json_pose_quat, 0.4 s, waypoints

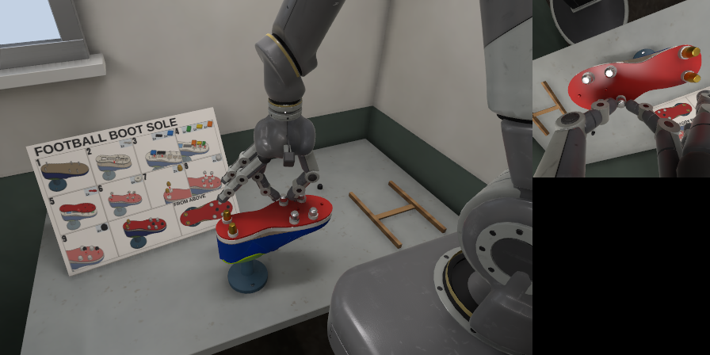R 455 97 196, 0 0 -100, 37 93 0, 14, tips 0 -20 176, 30 121 160, 0 18 178, -30 121 160. Base. Camera -78 331 656, 76 -28 -59, -36 -93 -2
{"arm": {"position": [0.455, 0.097, 0.196], "rotation": [0.000, -0.189, -0.982, -0.002], "gripper": 0.014, "thumb": [0.000, -0.020, 0.176], "index": [0.030, 0.121, 0.160], "middle": [0.000, 0.018, 0.178], "ring": [-0.030, 0.121, 0.160]}, "base": [0.000, 0.000, 0.000]}

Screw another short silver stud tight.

{"arm": {"position": [0.455, 0.097, 0.195], "rotation": [0.000, -0.190, -0.982, -0.002], "gripper": 0.000, "thumb": [0.000, -0.012, 0.173], "index": [0.030, 0.119, 0.162], "middle": [0.000, 0.006, 0.174], "ring": [-0.030, 0.119, 0.162]}}
